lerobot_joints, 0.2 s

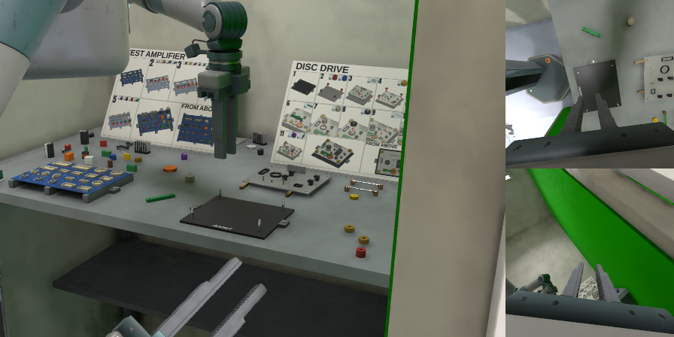R joints -39 37 -36 99 23 74 -148, 221 -215 169, 81 36 46, 59 -43 -69, 30. L joints 55 69 -85 136 61 -79 21, 367 334 158, 0 0 -100, 74 68 0, 28. Torso joints 929. Base. Camera 23 -802 512, 32 89 -31, 94 -33 1
{"right_j1.pos": -39.3, "right_j2.pos": 36.8, "right_j3.pos": -36.2, "right_j4.pos": 98.9, "right_j5.pos": 23.4, "right_j6.pos": 74.2, "right_j7.pos": -148.3, "right_grip.pos": 24, "left_j1.pos": 55.2, "left_j2.pos": 69.5, "left_j3.pos": -85.4, "left_j4.pos": 136.1, "left_j5.pos": 61.0, "left_j6.pos": -79.5, "left_j7.pos": 21.3, "left_grip.pos": 22, "t1.pos": 929.2, "forward.pos": 0.0, "left.pos": 0.0, "turn_left.pos": 0.0}

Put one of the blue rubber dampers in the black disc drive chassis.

{"right_j1.pos": -39.3, "right_j2.pos": 36.8, "right_j3.pos": -36.2, "right_j4.pos": 98.9, "right_j5.pos": 23.4, "right_j6.pos": 74.2, "right_j7.pos": -148.3, "right_grip.pos": 24, "left_j1.pos": 52.7, "left_j2.pos": 81.7, "left_j3.pos": -85.6, "left_j4.pos": 134.8, "left_j5.pos": 62.2, "left_j6.pos": -71.4, "left_j7.pos": 10.0, "left_grip.pos": 22, "t1.pos": 929.2, "forward.pos": -0.1, "left.pos": 0.0, "turn_left.pos": 0.0}
